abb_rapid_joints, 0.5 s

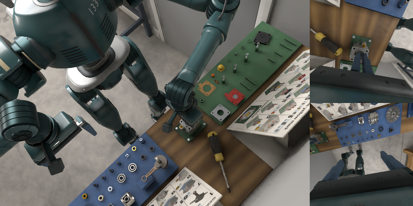R joints 95 57 -65 121 -71 113 -111, 348 -229 298, 0 0 -100, 0 -100 0, 110. L joints 77 26 -86 100 -102 91 -17, 435 66 80, 0 0 -100, -100 0 0, 7. Torso joints 481. Base. Camera 692 -94 888, -42 14 -89, 66 72 -20
T_ROB_R: MoveAbsJ [95.2,56.7,-64.7,121.4,-70.9,113.3,-110.6], vmax, fine, tool0;
T_ROB_R: g_MoveTo 110.0;
T_ROB_L: MoveAbsJ [76.5,26.1,-85.7,99.8,-102.2,90.5,-16.6], vmax, fine, tool0;
T_ROB_L: g_MoveTo 7.4;
Set_torso [480.7];
Set_base [0.0,0.0,0.0];

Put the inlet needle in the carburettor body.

T_ROB_L: MoveAbsJ [77.7,38.9,-83.4,109.3,-99.4,92.0,-20.2], vmax, fine, tool0;
T_ROB_L: g_MoveTo 26.0;
Set_base [-0.1,0.1,0.0];
